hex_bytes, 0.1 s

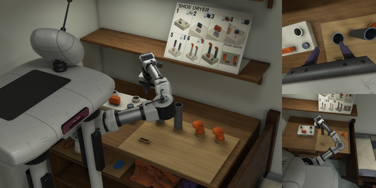R 25 1039 1773, 10 98 19, 88 0 -48, 67. Base. Camera 2064, -2 51 86, 100 3 0

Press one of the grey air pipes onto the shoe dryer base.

7FE86F870809827802650800800800
